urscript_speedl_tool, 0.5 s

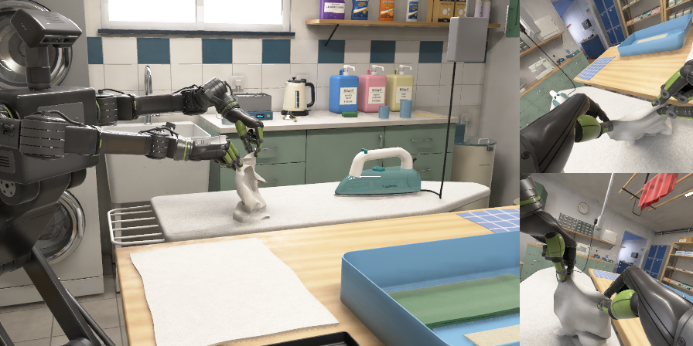R -61 315 1368, 62 70 36, 78 -61 -16, 0, tips 17 39 125, 16 54 126, 7 45 63, -10 43 56, -22 42 51. L -24 305 1475, 8 97 -23, -95 15 27, 0, tips 17 -49 124, 15 -63 125, 7 -46 63, -10 -43 56, -22 -42 51. Camera 462, 0 24 97, 100 -1 0

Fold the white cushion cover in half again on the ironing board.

speedl(in_tool([-0.002, -0.132, 0.031, 0.02, -0.07, 0.06]), a=5) # right
rq_move(255) # right
set_thumb([0.000, 0.000, 0.000]) # right
set_index([0.000, 0.000, 0.000]) # right
set_middle([0.000, 0.000, 0.000]) # right
set_ring([0.000, 0.000, 0.000]) # right
set_little([0.000, 0.000, 0.000]) # right
speedl(in_tool([-0.022, 0.104, 0.087, -0.03, 0.02, 0.12]), a=5) # left
rq_move(255) # left
set_thumb([0.000, 0.000, 0.000]) # left
set_index([0.000, 0.000, 0.000]) # left
set_middle([0.000, 0.000, 0.000]) # left
set_ring([0.000, 0.000, 0.000]) # left
set_little([0.000, 0.000, 0.000]) # left
